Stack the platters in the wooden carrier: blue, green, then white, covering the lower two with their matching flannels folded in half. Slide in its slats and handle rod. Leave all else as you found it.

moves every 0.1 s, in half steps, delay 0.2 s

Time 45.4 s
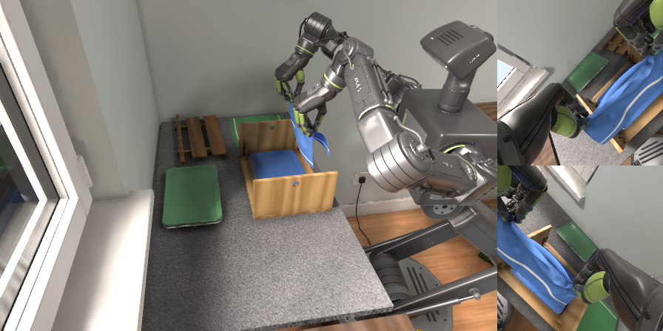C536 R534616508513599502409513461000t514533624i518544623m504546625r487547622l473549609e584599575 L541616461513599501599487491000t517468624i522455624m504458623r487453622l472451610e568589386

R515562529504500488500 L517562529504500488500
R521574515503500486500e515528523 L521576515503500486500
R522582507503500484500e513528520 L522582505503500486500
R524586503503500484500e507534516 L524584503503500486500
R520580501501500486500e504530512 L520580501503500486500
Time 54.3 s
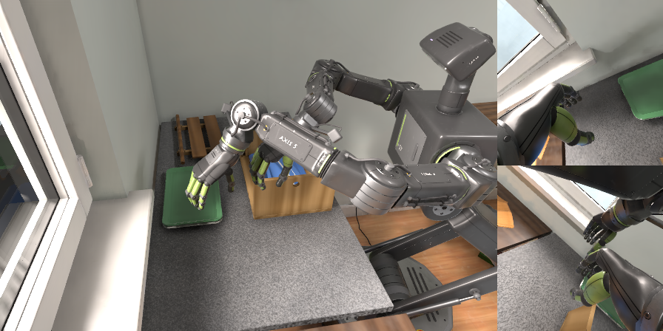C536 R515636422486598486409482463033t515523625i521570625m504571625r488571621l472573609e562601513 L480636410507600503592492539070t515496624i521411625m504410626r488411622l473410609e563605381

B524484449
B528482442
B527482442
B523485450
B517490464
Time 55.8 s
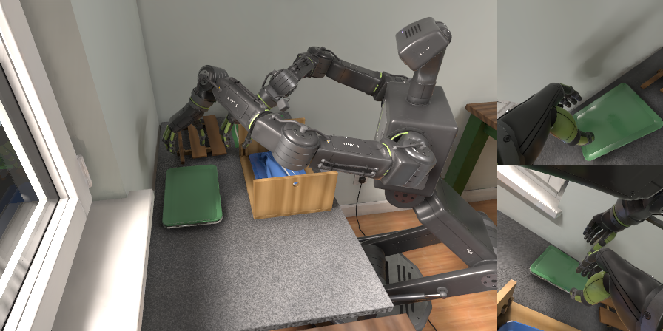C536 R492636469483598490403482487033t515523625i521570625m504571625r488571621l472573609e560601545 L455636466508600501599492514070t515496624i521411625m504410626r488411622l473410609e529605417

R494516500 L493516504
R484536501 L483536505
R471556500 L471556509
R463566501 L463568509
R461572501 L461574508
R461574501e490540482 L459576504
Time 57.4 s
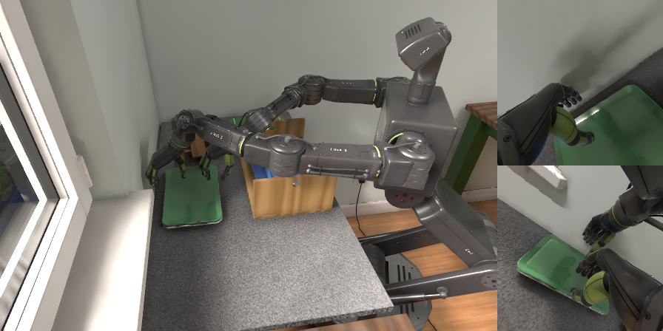C536 R475667469482598490403481488033t515523625i521570625m504571625r488571621l472573609e555623536 L438668466508600501599492514070t515496624i521411625m504410626r488411622l473410609e525621431

R500550500 L502550499
R500540500 L500538500
R502532501e502528501 L502532501
R502528501e502528501 L502528501
R502528501e502524499 L502526501
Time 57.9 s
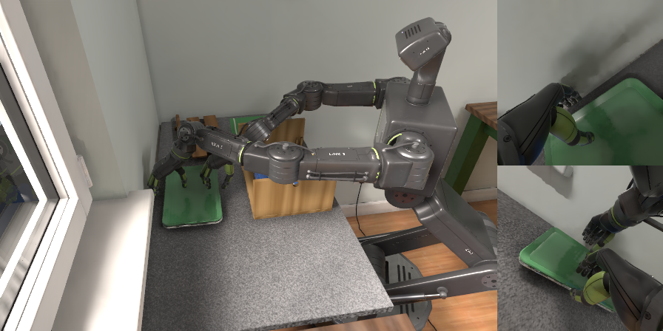C536 R475678469482598490403481488033t515523625i521570625m504571625r488571621l472573609e555630536 L438679466508600501599492514070t515496624i521411625m504410626r488411622l473410609e524627430

R502526501 L502526501
R502512501 L502512501
R502506501 L502506499
L502506499
hold
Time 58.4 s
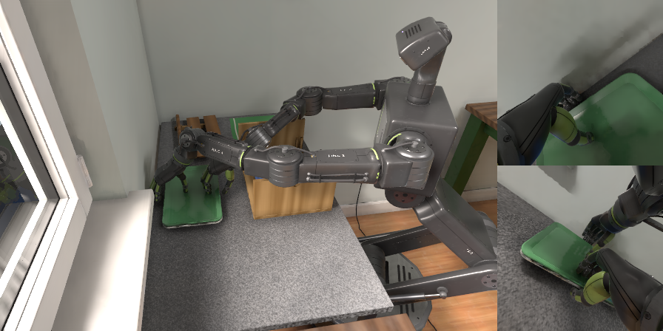C536 R475682469482598490403481488033t515523625i521570625m504571625r488571621l472573609e556634536 L438683466508600501599492514070t515496624i521411625m504410626r488411622l473410609e525629431

Rm500500501
R496502499 L507504502t499500500
R489500499 L513502502
R483500499 L517502501
R482500497500498500500 L517502501t500501500e499492477
R485496498 L515498502
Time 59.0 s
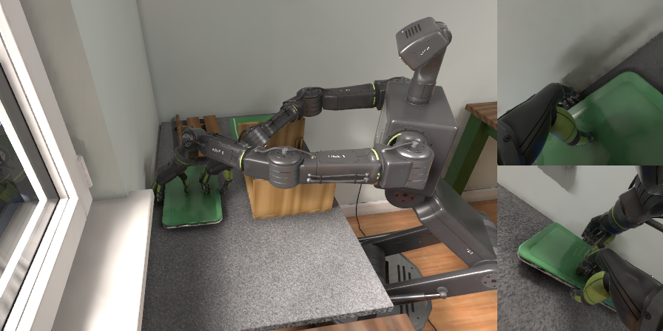C536 R472682469482598490403481488035t514520625i521570625m504570625r488571621l472573609e556634533 L440683467508600501599492514070t515495624i521411625m504410626r488411622l473410609e525629428

R485490500t501506499 L513492502t500501500
R489478499t501509499 L509478501
R496468501t502514499 L507468502i500504500m500504499
R501462502t502516498 L507464504
R501466502t501518498 L508468506i500506501m500505499r500504500
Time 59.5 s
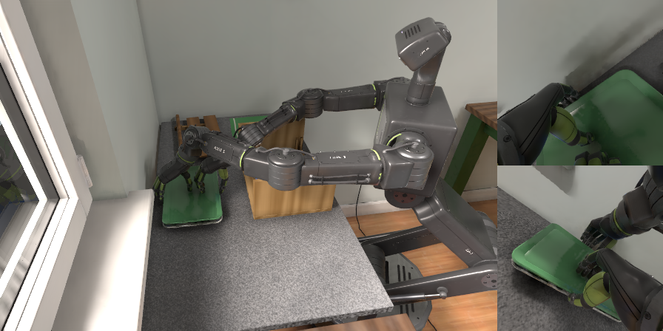C536 R469679468483598490403482487043t515513625i521570625m504570626r488571621l472573609e555632530 L441679466508600501599492514074t515496624i521407625m504407626r488407622l473410609e525626425

R499478502t501520497 L506478505i500507501m500506500r499505500
R497488503t501521497 Lm500507500r499506500
Rt501522496 Li500508501
Rt501523496 Li500509501m500507500r500506500
Rt501525495 Lm500508499r500507500
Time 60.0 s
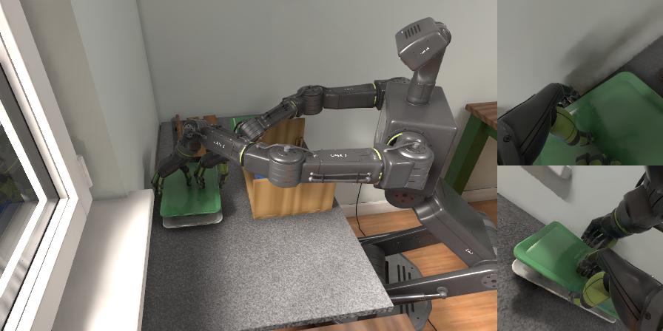C536 R470675468483598490403482487040t515515625i521570625m504570626r488571621l472573609e555630531 L441675466508600501599492514074t515496624i521407625m504408625r487407621l473410609e525624425

R498490507t501525495 L511496509i500510500
R506478519t501526495 L518484519m500509499r500508500
R514464533501500502500t501527494 L528468531500498500500i500510500
R521454542501498502500t500528494e501470558 L538456541i500510500m500509499r501508500
R526450544t501528493e507466563 L543454545500498500500i500511500
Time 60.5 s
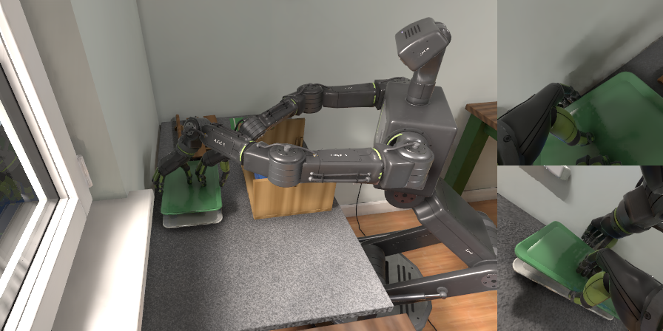C536 R472672471483598490403482487038t515518625i521570625m504570626r488571621l472573609e555629536 L443672468508600501599492515073t515496624i521408625m504409625r487408621l473410609e525623425

R532454543501498502500t501529493 L548460542r501509500
R541462538t501514497i500499500m500498499r500494500l500494500 L560468538499498498500i500512500m500510499
R557470531t501513498i500497500m500497499 L575474534
R575482527t501516497i500495499m500496499 L590484529i500512501r500509501
R584490522500500500500t501523496i500494499m500496499e520488559 L599492522m500508500e507488460
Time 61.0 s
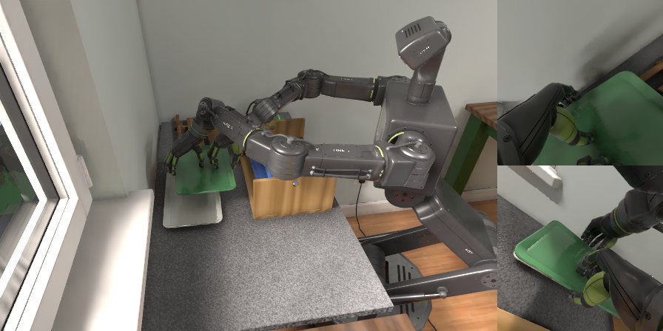C536 R484662480483598490403481485039t515515625i521569625m504569625r488566621l472568609e557623553 L455663478507600501598493516071t515496624i521410625m504411625r488410621l473410609e525617422

R587492519t502528494i500493498e520486552 L603496521e507484469
R590494521500500500500t502527495i500496499e521488550 L604498520m500506500
R590494521t501524496i500499500 L604498520499500498500r500505500
R589496519t501519496i500502500m500501500 L604496520i499510500m500505499
R589494519t500515498i500503501m500502501 L604496520r500504500
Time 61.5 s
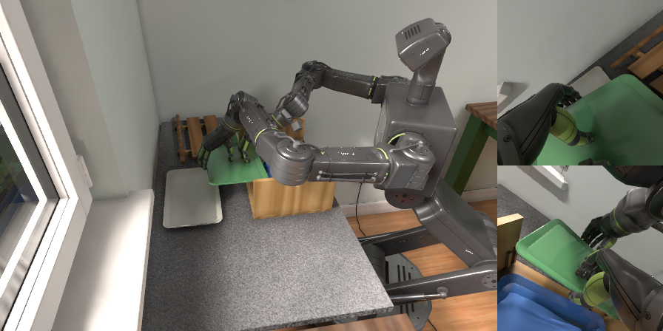C536 R512661486482598490403481485032t516517625i521563624m504565624r488565621l472567609e563621568 L482662483507600501598493517070t515496624i522411626m504413626r488412622l473410609e527615414

R589494519t500512498i500505501 L604498519m500504499e501488502
R589494519t500511499i500505502m500502501 L604498519e499488511
R589498517t500510499i500504501m500502500 L602498519r500503499e499486517
R584502516t500510499 L595504517m500503500r500502499
R563512514i500502500 L573514513m500502500r500501500
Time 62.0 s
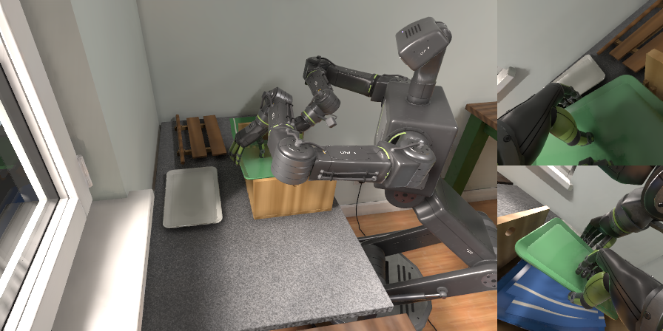C536 R535661490482598490403481485039t515514625i521568625m504568625r488565621l472567609e567619576 L506661488507600501598493517069t515496624i521412626m504413625r488413622l473410609e527613415

R538528509t500514498i500499500 L547528509i499508500m500501500r499500500e499494517
R518544505t500519497i500497499m500498500 L526544504r500499500e500494513
R504550501t501523496i500495499m500497499 L514550504500500500500m501500500r500499500e497508509
R498546501500500500500t501523496i500495499 L507546502r500499500
R496536501t501521496i500497499 L505538503m501500500
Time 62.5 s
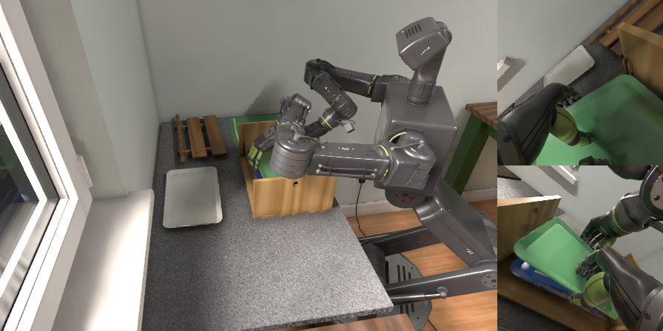C536 R545670492483598490403481485036t515516625i521567625m504567625r488565621l472567609e567625577 L516670489508600501598492517070t515496624i521411625m504412625r487412621l473410609e527613418

R496530501t500517497i500499500 L507530502i500509500m500501500
R496524501t500513498i500501500m500501501 L507524502
R498514501t500509499i500503501m500502501 L505516503
R501506502t500508499i500504501 L501508502r501502500
R507500502499500498500t500507499m500503501 L496502499
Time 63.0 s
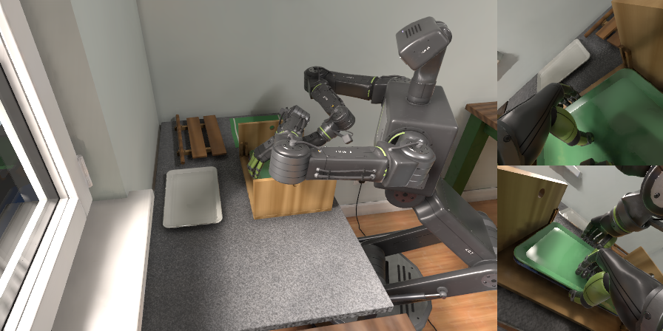C536 R546678492483598490403481484033t516519625i521567625m504566624r488565621l472567609e567631577 L516678489508600501598492517070t515496624i521411625m504411625r487409621l473410609e526617418

R514496504501500496500t499506499i500502500e501488502 L489498499
R518492505502500493500t499504499i500502500e499482498 L483494499i500505500m500499500
R520490504502500493500 L480492498i500502500r500499500
R515494502501500496500t500500501m500502500r500506500l500506500 L487494498i500497500
R506498500499500498500m500502501 Li500493500m500499500
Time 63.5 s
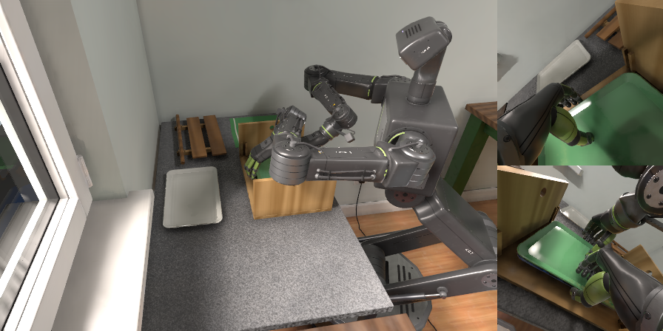C536 R550676493487599491402486484031t515524624i521570625m504569625r488565621l472567609e567628577 L512677489508600501598492517067t515496624i521418625m504411625r488410622l473410609e526617417

Li500493500
hold
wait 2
L502502499
L502504499
hold
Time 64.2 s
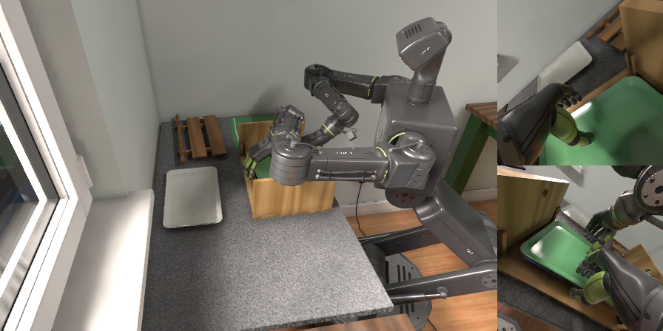C536 R550676493488599491402486484032t515523625i521570625m504571626r488571621l472573609e567628577 L512677489508600501598492517071t515496624i521411625m504411625r488410621l473410609e526617417

hold
hold
R504482501501500498500 L498482501
R506462500500500494500 L498462501
R504444507 L499450502e505468503
R498432520501502498500 L499446509500502500500
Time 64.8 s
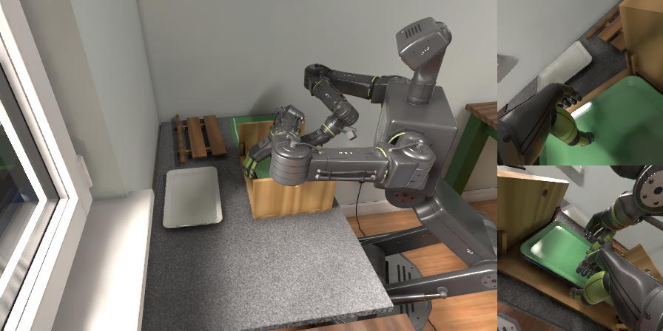C536 R550673493489599491402488484032t515523625i521570625m504571626r488571621l472573609e567625577 L511674489508600501598492517071t515496624i521411625m504411625r488410621l473410609e526615417

R494428542501500498500 L497452524500504500500
R488430564501500498500 L496464535500504500500
R484432578 L496468543499504502500
R481438583501500498500e578478570 L497464545499506502500
R476448587e581490565 L499462546501506502500
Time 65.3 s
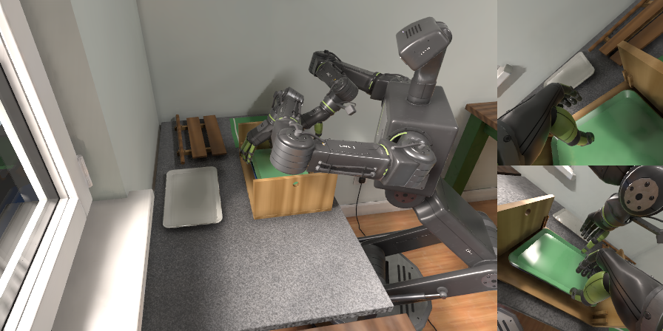C536 R548654504491599492402490485032t515523625i521570625m504571626r488571621l472573609e579615590 L510662495508600501599492515071t515496624i521411625m504411625r488410621l473410609e527609423

R471458590e580500557 L504460547501506502500
R466470596502500499500 L507460550501506502500
R463482597 L509460551501506502500
R460494596501500498500 L512460553501506502500
R460504596 L514462552501506504500e515474548
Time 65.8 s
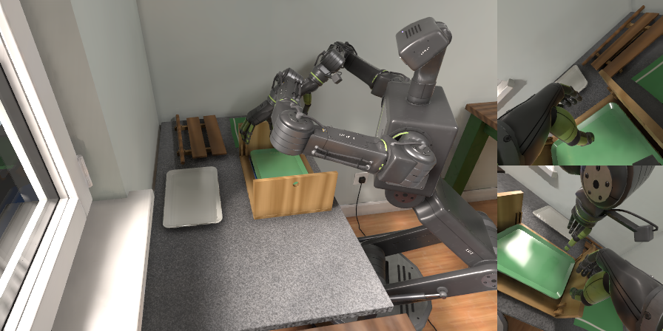C536 R539642532493600493402492484032t515523625i521570625m504571626r488571621l472573609e600616605 L510649510506600500599494508071t515496624i521411625m504411625r488410621l473410609e528603435

R458512594502500499500 L514466552501506504500e516474547
R456520595504500499500 L516468552501508502500
R456530591 L517476549501508502500
R456536589 L517482549501506502500
R456540589502502499500 L517488549501506502500
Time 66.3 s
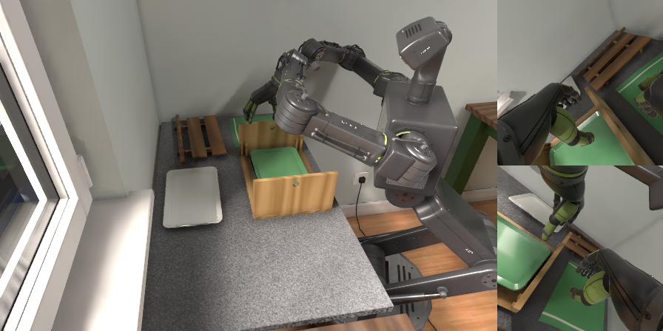C536 R528645556495600495401494484032t515523625i521570625m504571626r488571621l472573609e610622610 L513640523504600500600496502071t515496624i521411625m504411625r488410621l473410609e532597448

R457544584504502499500 L515496550501506502500
R458548582 L513508548501506504500
R459552579504500499500 L513520548501508504500
R463554578 L511538549501508502500
R466552575e488512495 L506556548501508502500e512524540
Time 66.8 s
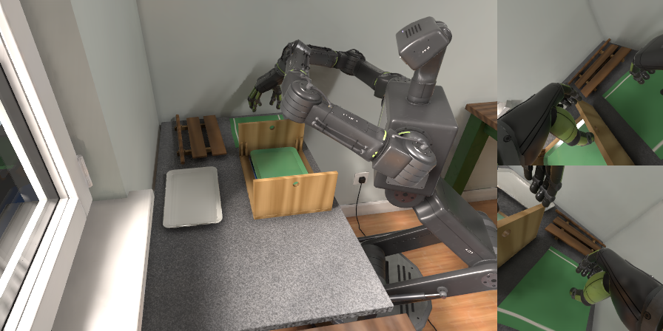C536 R516657581497600496401496484032t515523625i521570625m504571626r488571621l472573609e610628610 L517639537502600500600498496071t515496624i521411625m504411625r488410621l473410609e537598461

R472546567504500499500 L501576546501508504500
R480538556 L498588540501508504500
R489530541 L493594531501506502500e496572528
R497520530502502499500 L491592524502506501500e493578517
R499510517 L492572515502504501500e495568512
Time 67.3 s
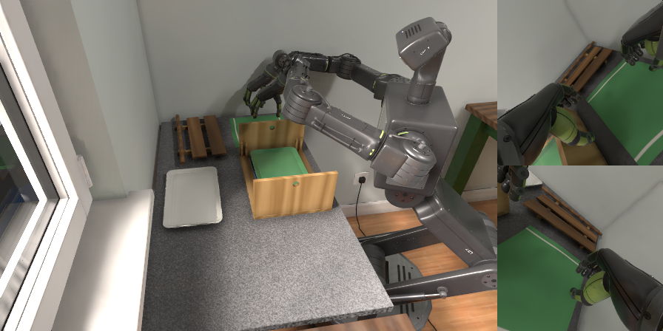C536 R508670600498600498401498484032t515523625i521570625m504571626r488571621l472573609e607631609 L517661551500600499599500488071t515496624i521411625m504411625r488410621l473410609e538611471

R501506510502500499500 L494550508501502502500
L497526503
R502502499
L501500498
hold
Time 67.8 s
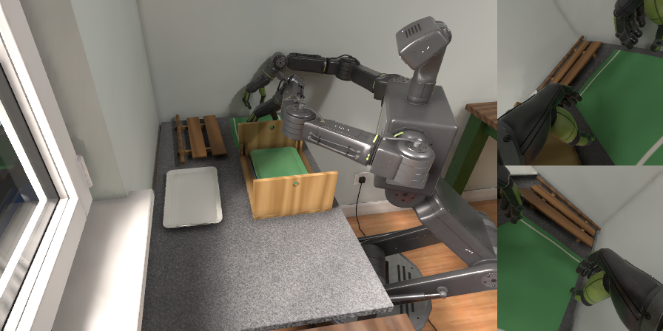C536 R508672604499600499401499484032t515523625i521570625m504571626r488571621l472573609e606631609 L515673554499600500599501486071t515496624i521411625m504411625r488410621l473410609e538621473

hold
hold
R501500496 L501500496
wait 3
R499518498t500489499i500511500m500510499r500511500l500511500 L499518498t500496500i500502500m500501500r500504500l500502501
R499538496502500501500t500485499i500515500m500515499r500513500l500515500 L499538498t501484500i500508500m500504500e498534501
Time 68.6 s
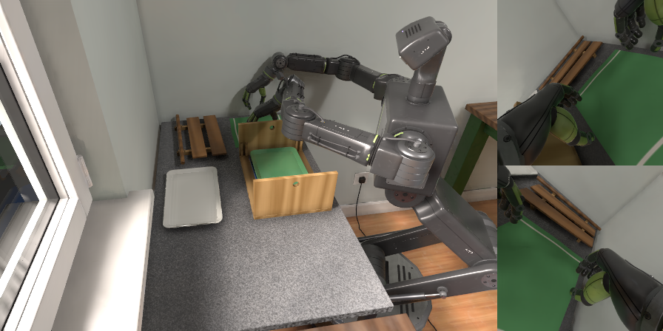C536 R508672603499600499401499484032t515523625i521570625m504571626r488571621l472573609e606631609 L515673554499600500599501486071t515496624i521411625m504411625r488410621l473410609e538621473

R501546498m500513500r500513500 L499544498t500494500i500503500m500502500e498542499
R501540498t500493500m500506500e504512501 L501540498t501482498i500510499m500507499l500501500e499534498
R501534498e502512499 L501536496t500506500i500498500m500501500l499498499
R499522498 L501526498l500499499
R501526498 L501526498
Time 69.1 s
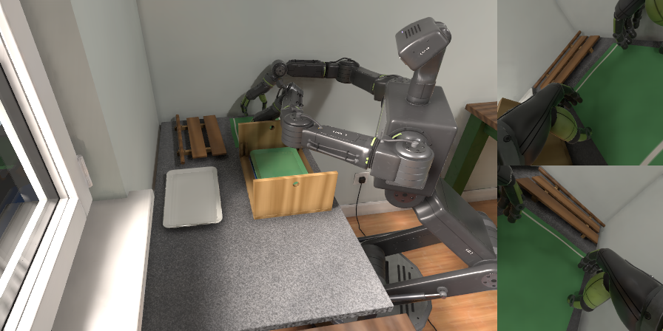C536 R508682603499600500401499484062t515508624i521585625m504585625r488586622l472588609e607635609 L515682554499600500599501486048t515481624i521420625m504416625r488414621l473413610e537629473

R501524498 L502522499l500501500e502520501
R501514498 L501514498e501518496
L501514498
Rt501501500
hold
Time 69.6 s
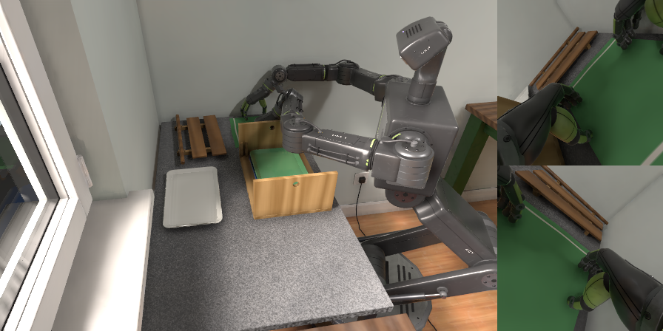C536 R508686603498600500401498484063t514507624i521585625m504585625r488586622l472588609e606636609 L515686554499600500599501486062t515491624i521414625m504415625r488414622l472412609e538633473

Rt501507500i500494500m500495500r500495500l500495500 L501512498501500502500t500495500i500505500m500505500r500505500l500506500
R500506500 L501508498
R499504498i500495500m500495500r500495500l500496500 L501506498i500505500m500505500r500505500l500506500
R499504498i500495500m500495500r500495500l500495500 L499504498t501495500i500505500m500505500r500505500l500506500
Rt500506500i500495500m500495500r500495500 Li500505500m500505500r500505500l500506500
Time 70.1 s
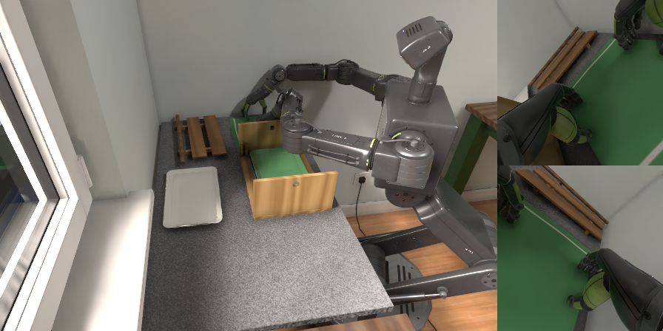C536 R508686603499600500401499485056t515510624i521580625m504581625r488581622l472583609e606636608 L515686554499600500599501486056t514490624i521419625m504419625r488419622l472418609e538633473

Ri500495500m500495500r500495500l500495500 Lt501495500i500505500m500505500r500505500l500506500
Rt500501500i500496500m500495500r500495500l500495500 Lt501500500i500505500m500505500r500505500l500506500
Ri500496500m500495500r500495500l500495500 Li500505500m500505500r500505500l500506500
Ri500496500m500495500r500495500l500495500 Li500505500m500505500r500505500l500505500
Ri500496500m500495500r500495500l500495500 Li500505500m500505500r500505500l500505500
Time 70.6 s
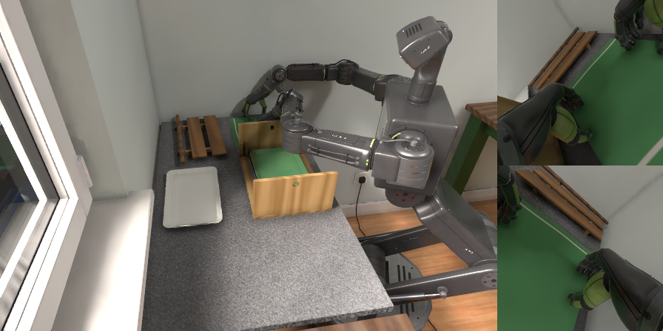C536 R508685603498600500401499484046t515511624i521572625m504572625r488573622l472574609e606636609 L515686554499600500599501486047t514490624i521428626m504428625r488427622l473429609e538633473

Ri500496500m500495500r500495500l500495500 Li500506500m500505500r500505500l500505500
Ri500496500m500495500r500495500l500495500 Li500506500m500505500r500505500l500505500
Ri500496500m500495500r500495500l500495500 Li500506500m500505500r500505500l500505500
Ri500496500m500495500r500495500l501494500 Li500506500m500505500r500505500l500505500
Ri500496500m500495500r500495500l501494500 Li500506500m500505500r500505500l500505500
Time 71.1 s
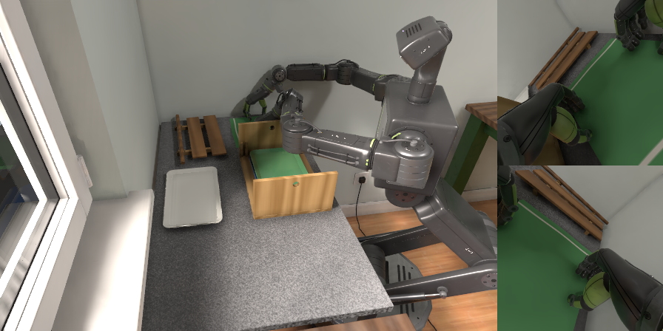C536 R508685603498600500401498484039t515511624i521565625m504564625r488565622l472566609e606636609 L515686554499600500599501486039t515490624i521437626m504435626r488435622l472437609e538633473

Ri500496500m500495500r500495500l500494500 L501506498i500506500m500505500r500505500l500505500
R501506498i500496500m500495500r500495500l500495500 L501506498501500502500i500507499m500506499r500505500l500505500
Ri500496500m500495500r500495500l500495500 Li500507499m500506499r500505500l500505500
Ri500496500m500495500r500495500l500494500 Li500507500m500505500r500505500l500505500
Ri500495500m500495500r500495500l500494500 Lm500504500r500505500l500505500
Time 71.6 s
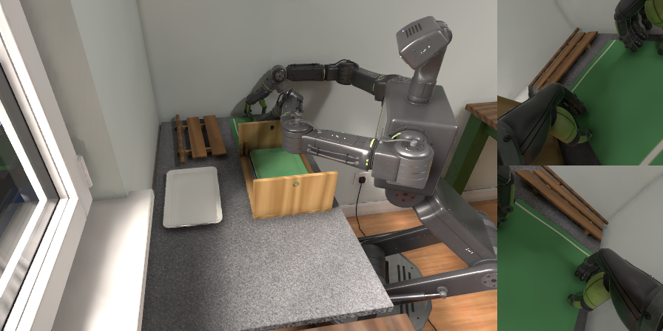C536 R508686603498600500401498484032t514511624i521559625m504556625r488557622l472557609e606636609 L515686554498600501599502486030t515490624i521446625m504444625r488443622l472445609e538633473

Ri500495500m500495500r500495500l500494500 Li500506499m500504500r500505500l500505500
R502508499501500502500i500495500m500495500r500495500l500495500 L499508498i500505498m500505500r500505500l500504500
Ri500495500m500494500r500495500 Lm500504500r500505500
Ri500495500r500496500 L501508498m500505500r500504500
Ri500495499 Lt501485499m500501499
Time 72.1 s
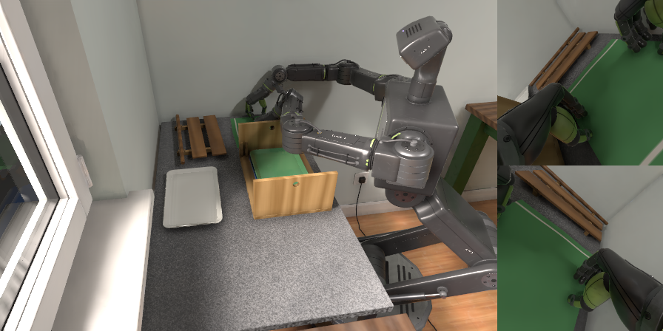C536 R508685603497600500401497484026t515511624i521553626m504550626r487550622l472549610e607636609 L515686554498600501599502486024t515490624i521453624m504449625r488450622l472451609e538633473

R502510499t501516500m500498499 L501510498499500502500t502470495i499508497m500504497
Rt502530496i499490496m501494497 Lt504457489i498515493m500508495
Rt504543489i498484493m501491495 Lt504460487i498517492m501509496
Rt504541485i498482491m501491495 L497506497501500502500t504470489i498515492m501508498
R499508498t504532487 Lt504470488
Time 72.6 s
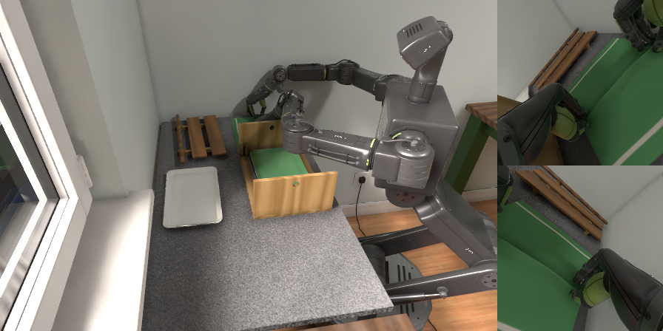C536 R508686603498600500401498485000t515530623i521543623m505543623r488547622l472549610e607636609 L515686554498600500599502486000t515469622i521457623m505456622r488453622l472451609e538633473

R499508498499500502500m500495497 Lt504469487
Rt504532487 L497508497t504469486m500506496
Rt504532486 Lt504469486
hold
hold
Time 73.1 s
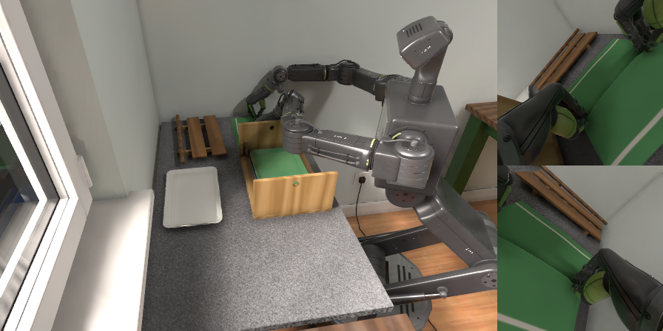C536 R508686603496600500401496485000t515532623i521543623m507544624r488547622l472549610e607636609 L515686554497600501599503486000t515467622i521456623m505457623r488453622l472451609e538633473

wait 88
R499500498t503529487i498485492 L497498497t503471488i498516492m499506497
R499490498t503526489i498487493m498495496 L497490497t503474490i498514493m499505497
R499482498t503524491i498488494m498495497 L499482498t502477491i498513493m499505497
R501474498t503522492i498489494 L503476497t502479492i498512494m499505497
R503470497t502519493i498489495m501497498 L501472498t502480493i498512494m500504498
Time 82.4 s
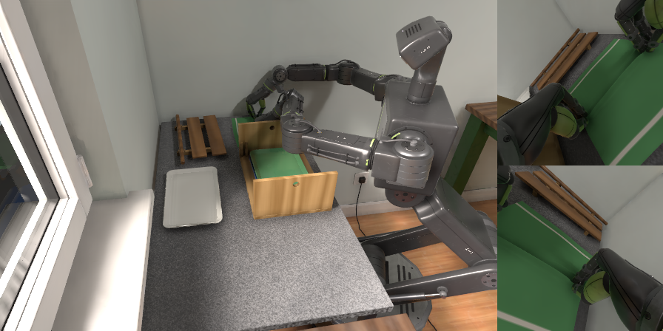C536 R508684603497600499401497484000t515533623i521544624m505543623r488547622l472549610e607636609 L515685553497600500599503486000t516466623i521455624m505456624r488453622l472451609e537632473

R502468499i498490495 L501468498t502481493
R502470499t502517494m501497498 L501470498t501482494i497511495m501503499
R501474498 L502474499t501483494
R501484498t502516494 L502486499
Lt501483494
